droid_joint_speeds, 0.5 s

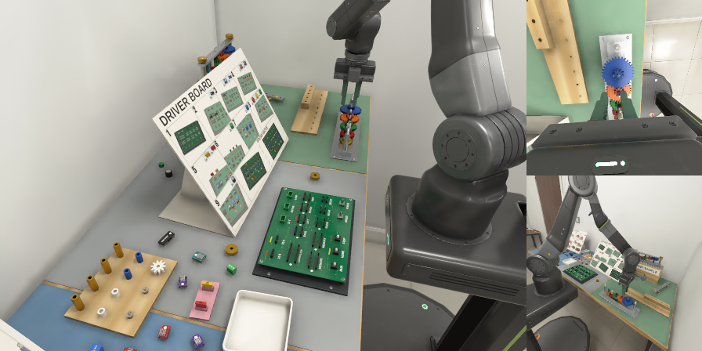R joints 51 39 94 0 47 38, 297 -402 902, 0 0 -100, -100 -2 0, 22. Torso joints 460. Camera 305 602 1372, 20 -76 -62, -97 -26 1

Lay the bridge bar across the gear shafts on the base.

[-0.17, 0.23, -0.66, -0.02, 0.36, -0.63, 0.69, 0.000]
